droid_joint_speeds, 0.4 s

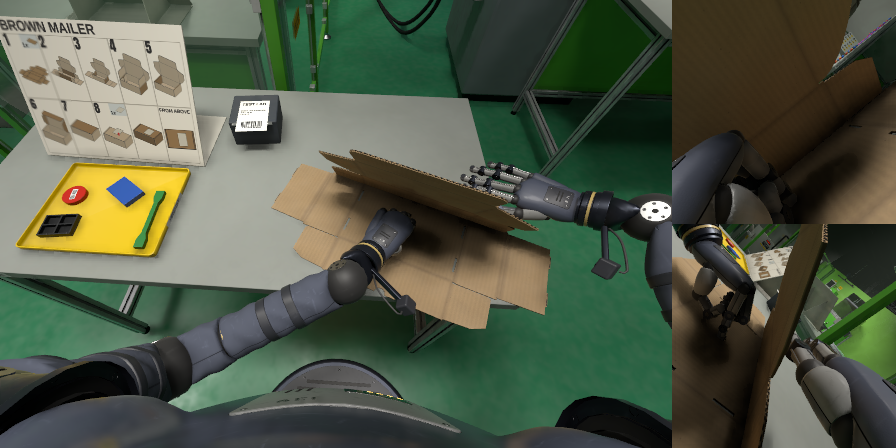R joints -2 50 3 102 101 -60 -73, 483 -303 864, 36 28 -89, 34 85 40, 27, tips 55 104 74, 27 143 97, 4 150 106, -17 145 97, -40 123 85. L joints 13 11 -60 105 -30 -39 48, 455 -125 810, 50 -34 -80, -66 45 -60, 0, tips 21 -44 80, 17 -51 125, 6 -44 74, -10 -40 66, -22 -39 60. Torso joints 678. Camera 117 5 1375, 53 3 -85, 6 -100 0

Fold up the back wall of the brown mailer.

[0.04, -0.01, -0.01, -0.03, 0.01, -0.01, -0.02, 0.70, 0.005, -0.003, 0.003, 0.000, 0.000, 0.000, 0.000, 0.000, 0.000, 0.000, 0.000, 0.000, 0.000, 0.000, 0.000, 0.00, 0.00, 0.00, 0.00, 0.00, 0.00, 0.00, 1.00, 0.000, 0.000, 0.000, 0.000, 0.000, 0.000, 0.000, 0.000, 0.000, 0.000, 0.000, 0.000, 0.000, 0.000, 0.000, 0.000]
